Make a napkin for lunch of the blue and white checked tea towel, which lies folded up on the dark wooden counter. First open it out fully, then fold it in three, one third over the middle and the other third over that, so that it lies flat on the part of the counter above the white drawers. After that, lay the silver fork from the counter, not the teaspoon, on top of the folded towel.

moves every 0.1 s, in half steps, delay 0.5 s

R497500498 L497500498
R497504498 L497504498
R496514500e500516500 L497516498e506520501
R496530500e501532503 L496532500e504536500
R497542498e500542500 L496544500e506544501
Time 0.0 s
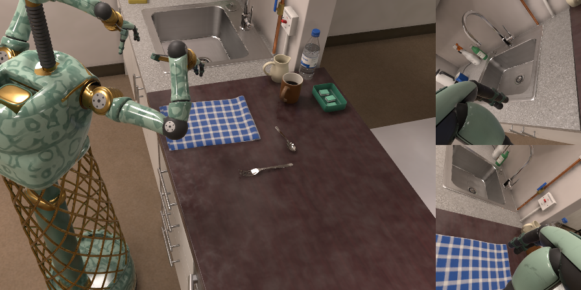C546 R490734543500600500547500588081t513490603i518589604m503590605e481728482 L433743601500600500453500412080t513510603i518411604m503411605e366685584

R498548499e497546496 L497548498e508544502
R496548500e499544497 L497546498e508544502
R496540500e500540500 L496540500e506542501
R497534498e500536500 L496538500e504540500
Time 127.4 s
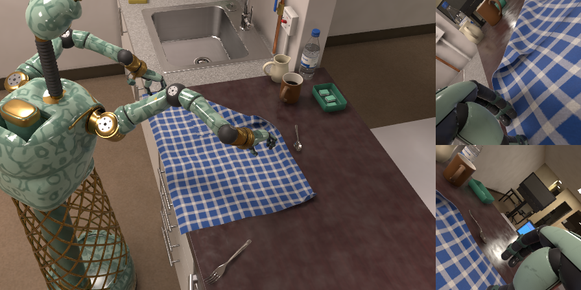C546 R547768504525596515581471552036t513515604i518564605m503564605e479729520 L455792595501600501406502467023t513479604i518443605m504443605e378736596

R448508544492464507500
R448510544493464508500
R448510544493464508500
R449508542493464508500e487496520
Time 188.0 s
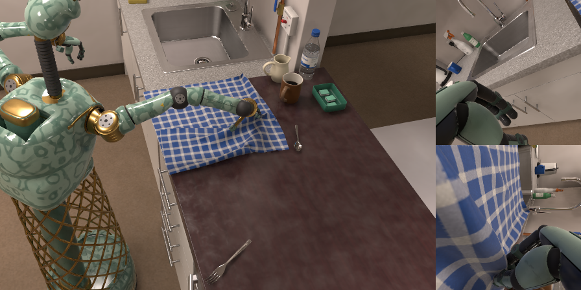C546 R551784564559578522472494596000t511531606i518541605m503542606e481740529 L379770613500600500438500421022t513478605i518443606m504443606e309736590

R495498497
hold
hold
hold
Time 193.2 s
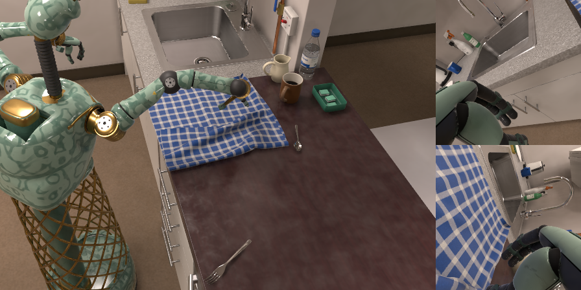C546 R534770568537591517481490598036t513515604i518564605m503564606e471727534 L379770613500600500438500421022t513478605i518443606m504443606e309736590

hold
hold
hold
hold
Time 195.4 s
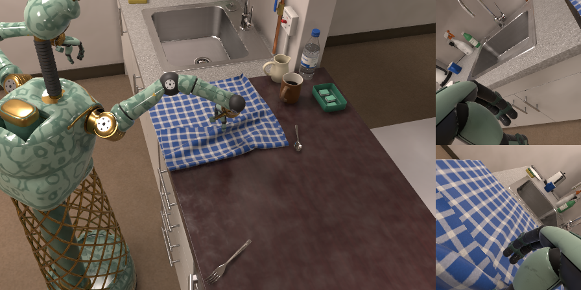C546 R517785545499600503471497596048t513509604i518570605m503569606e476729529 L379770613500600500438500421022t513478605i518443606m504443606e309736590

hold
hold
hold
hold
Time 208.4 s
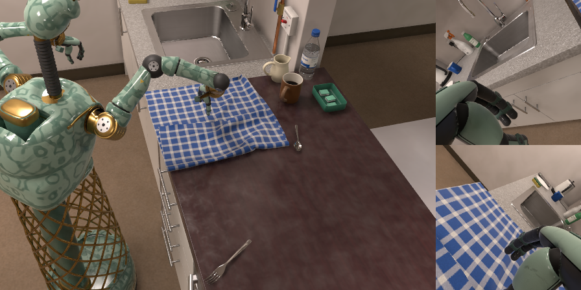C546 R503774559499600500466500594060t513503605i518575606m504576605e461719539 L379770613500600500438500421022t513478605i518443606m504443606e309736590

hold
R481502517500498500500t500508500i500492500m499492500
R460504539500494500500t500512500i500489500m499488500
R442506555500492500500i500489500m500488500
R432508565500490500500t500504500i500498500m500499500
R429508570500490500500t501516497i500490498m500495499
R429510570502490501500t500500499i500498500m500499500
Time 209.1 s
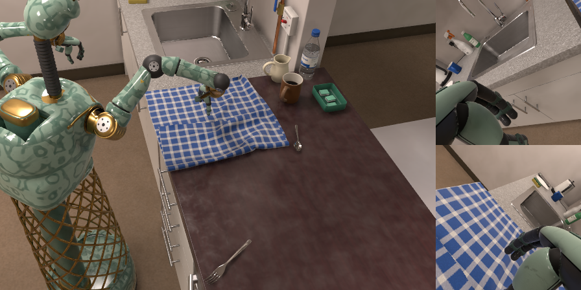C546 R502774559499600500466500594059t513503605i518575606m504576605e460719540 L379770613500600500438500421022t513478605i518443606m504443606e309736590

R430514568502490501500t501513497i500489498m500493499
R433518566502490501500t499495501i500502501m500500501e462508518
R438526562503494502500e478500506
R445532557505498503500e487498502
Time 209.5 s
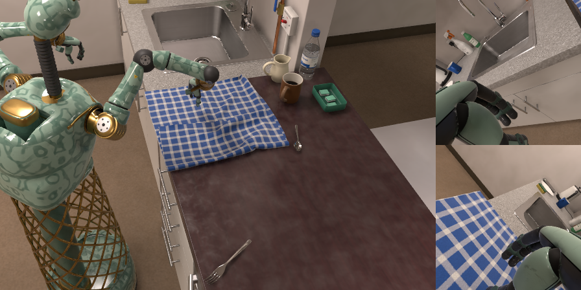C546 R490776573500600499460501592039t513514605i518565606m503566605e449719548 L379770613500600500438500421022t513478605i518443606m504443606e309736590

R455530544505500503500e496500503
R468524533e502502501
R484512516
hold
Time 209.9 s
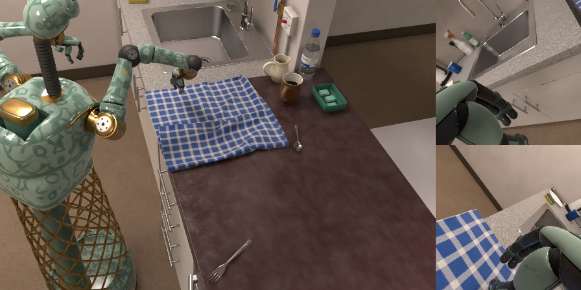C546 R475779589500600499453500588026t513521603i518559605m503561605e440720551 L378770613500600500438500421022t513478605i518443606m504443606e309736590

hold
hold
hold
hold
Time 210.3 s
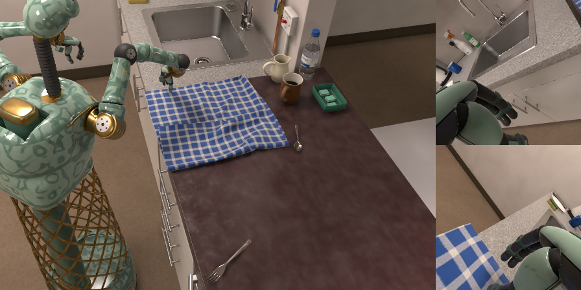C546 R466785598499600501453498588033t512516604i518562606m503563606e439720552 L379770613500600500438500421022t513478605i518443606m504443606e309736590

R502500497
R503500495
hold
hold
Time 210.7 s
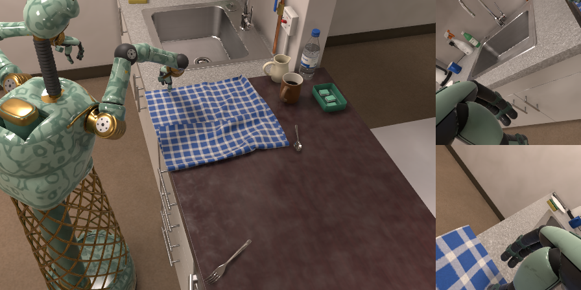C546 R466785598498600502453498588033t512516604i518562606m503563606e439720552 L379770613500600500438500421022t513478605i518443606m504443606e309736590

hold
R501518494m500499500e513504501
R501534489e523506499
R502534492
R501528494
R500516496
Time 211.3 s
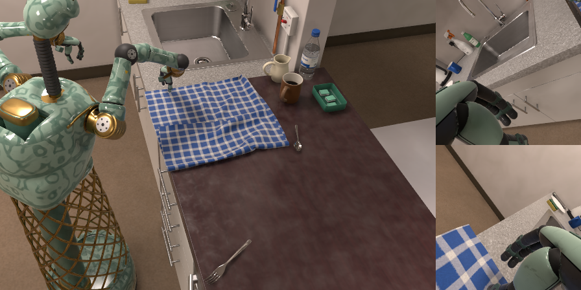C546 R466785598498600502453498588033t512516604i518562606m503563606e439719552 L379770613500600500438500421022t513478605i518443606m504443606e309736590

hold
Rt501500500
hold
Rt501504500i500495499m500495499
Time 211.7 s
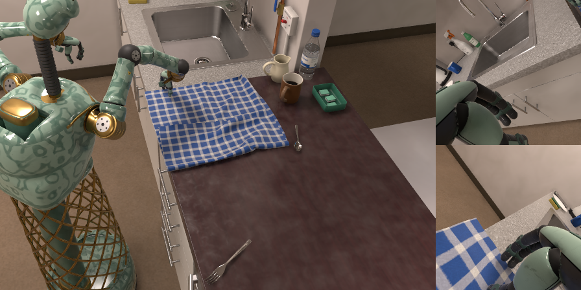C546 R466792597498600502453498588033t512516604i518562606m503562606e442721552 L379770613500600500438500421022t513478605i518443606m504443606e309736590

Ri500494500m500494500
Rt501505500
Ri500495500m500495500
Rt501504500i500494500m500495500
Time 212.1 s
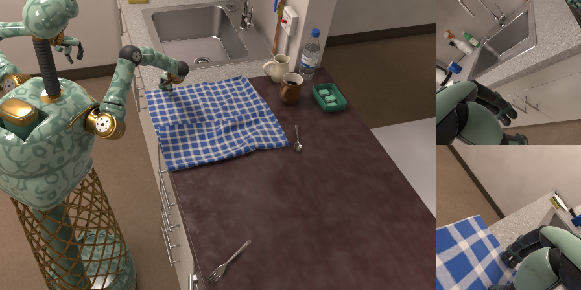C546 R466792597498600502453498588033t512516604i518562606m503562606e442721552 L378770613500600500438500421022t513478605i518443606m504443606e309736590

Rt501504500i500494500m500495500
Rt501505500i500494500m500495500
Rt500505500i500493500m500494500
Rt500505500i500493500m500494500
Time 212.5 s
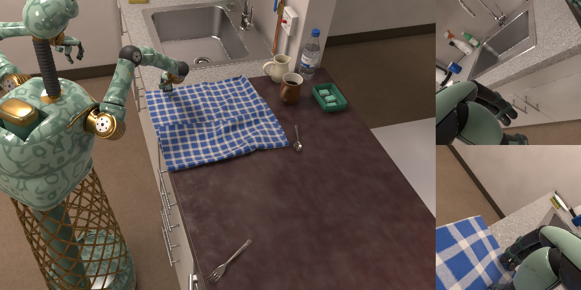C546 R466792597498600502453498588025t512519604i518556606m503556605e442721552 L379770613500600500438500421022t513478605i518443606m504443606e309736590

Rt500506500i500493500m500494500
Rt500506500i500492499m500494500
Rt500506500i500492498m500494500
Rt500507500i500493498m500494500
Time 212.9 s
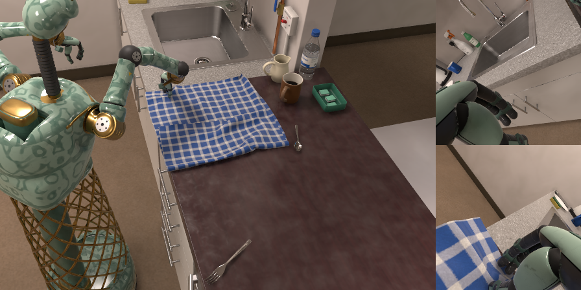C546 R466792597498600502453498588016t513521605i518550606m503550606e442721552 L378770613500600500438500421022t513478605i518443606m504443606e309736590

Rt500507500m500495500
Rt500508499
Rt502518494i498490496m501494497
Rt504532486i497481490m502489494
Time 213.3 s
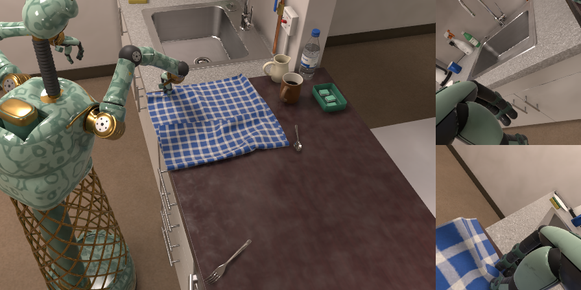C546 R466792597498600502453498588004t512526605i518542606m503543606e443721552 L378770613500600500438500421022t513478605i518443606m504443606e309736590

Rt506541476i496474484m502486491
hold
hold
hold
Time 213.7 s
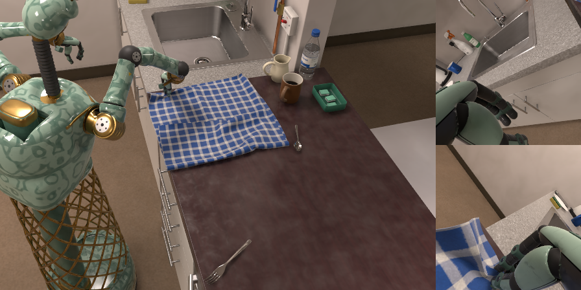C546 R466792597499600502453498588000t512528606i517540605m503539606e442721552 L378770613500600500438500421022t513478605i518443606m504443606e309736590

hold
hold
hold
hold
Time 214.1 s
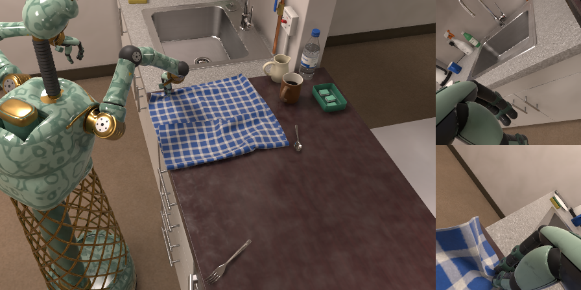C546 R466792597499600502453498588000t511530605i518538604m503538605e442721552 L379770613500600500438500421022t513478605i518443606m504443606e309736590

hold
R503486490
R506464481
R514452462503506504500
R522450444504510505500
R525456438503510504500
R523466446500508504500
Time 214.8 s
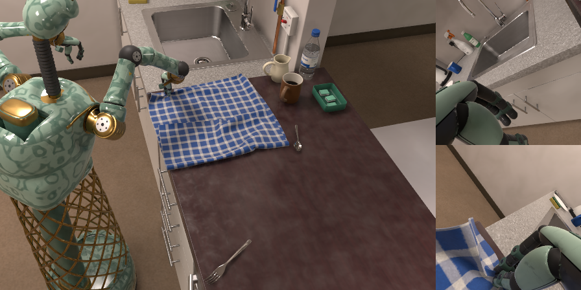C546 R466791597498600502453498588000t511530605i518537604m503539606e442720551 L379770613500600500438500421022t513478605i518443606m504443606e309736590

R512480470
R505494491499502502500
hold
hold
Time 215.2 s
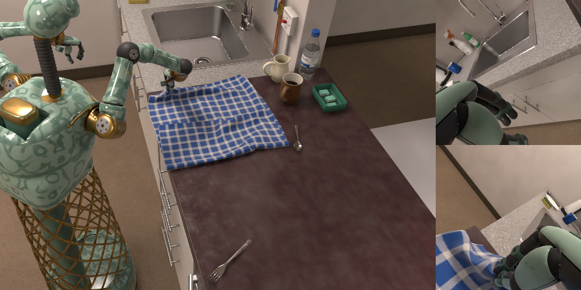C546 R471780587496600504458495591000t511531605i518537604m503539606e442713544 L379770613500600500438500421022t513478605i518443606m504443606e309736590

hold
R498500495
hold
hold
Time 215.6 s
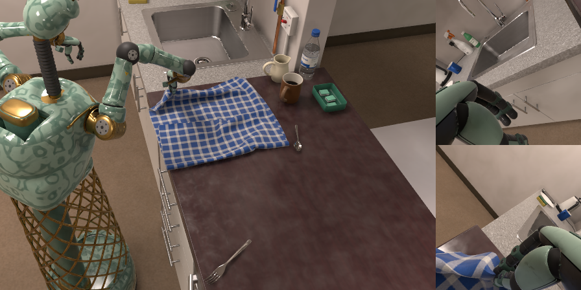C546 R472778583495600504461494592000t511531605i518536603m503539606e443712542 L379770613500600500438500421022t513478605i518443606m504443606e309736590

hold
hold
R509484475502508501500
R518466451505516503500
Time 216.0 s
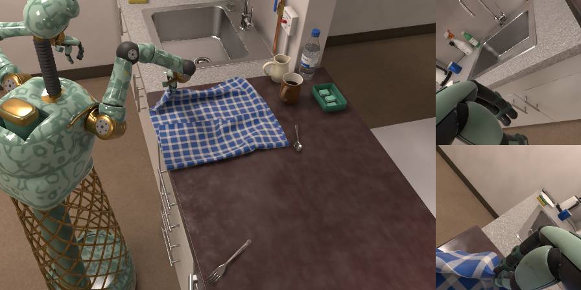C546 R472778583495600504461494592000t511531605i518536603m503539606e442711542 L379770613500600500438500421022t513478605i518443606m504443606e309736590

R525456434507520504500
R529452424506522506500
R530460418508526507500
R530476414508528507500e506488469
R527496410508530507500i496479486e511500492
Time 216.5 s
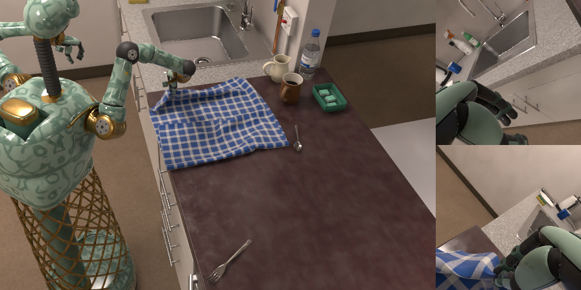C546 R474775580494600505465493593000t511531605i518536603m503539606e442709539 L379770613500600500438500421022t513478605i518443606m504443606e309736590

R526512409508530507500e521508503
R524524408507530504500e535512503
R521532409507528504500e545510486
R519540412505526503500e552510469
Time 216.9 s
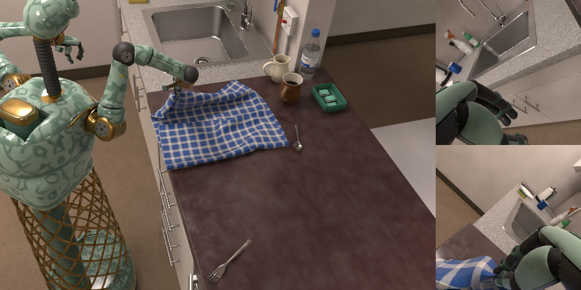C546 R479766564492599513483485597000t511530605i518536603m503539606e442704529 L379770613500600500438500421022t513478605i518443606m504443606e309736590

R517546416502522501500e558518475
R514546425500518500500e555522480
R510542441498514499500
R505524466
